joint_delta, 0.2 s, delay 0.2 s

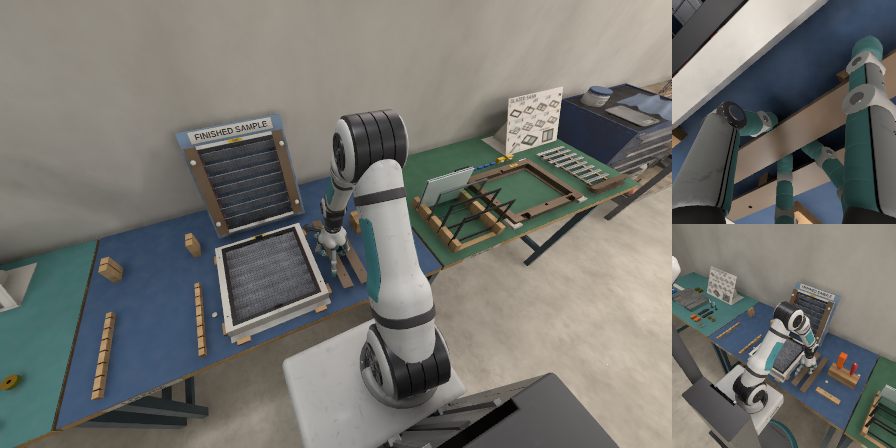R joints 7 38 116 4 27 79, 516 -49 28, -1 4 -100, -1 -100 -3, 37, tips 0 -24 145, 98 -32 142, 16 23 146, -15 23 146, -94 -31 142. Torso joints 753. Base. Camera 14 155 846, 59 -26 -77, -40 -92 0

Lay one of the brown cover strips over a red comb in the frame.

R493462508497530511480t500505497i503499498m497492496r504492496l505502503 B500500500
